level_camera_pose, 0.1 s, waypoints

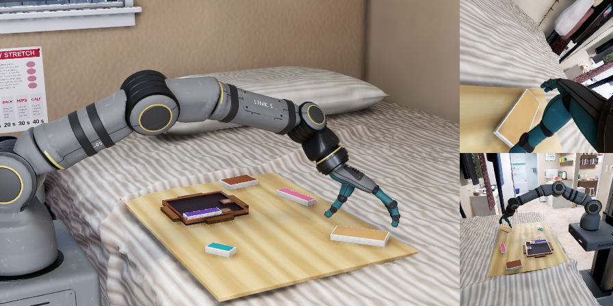R 241 499 1285, 2 100 -1, 92 -2 -38, 81, tips 12 -25 94, 18 103 96, 3 104 96. Base. Camera 546, 0 27 96, 100 2 0
R560625571502600499592498462081t500500500i500500500m500500500 B500500500

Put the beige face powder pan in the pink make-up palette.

R561625571502600499593498462081t499500501
